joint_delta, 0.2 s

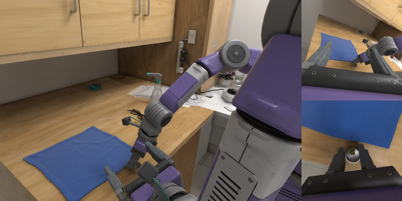R joints -32 85 11 64 119 -35 58, 509 236 786, 34 15 -93, 39 -92 -1, 36. L joints 66 32 -4 122 88 81 22, 365 412 980, 93 -36 -7, -33 -91 26, 94. Torso joints 229. Camera 134 676 1279, 53 -75 -40, -81 -59 4

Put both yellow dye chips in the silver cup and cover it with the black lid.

R502487504508502495496510 L500500500501500500500500
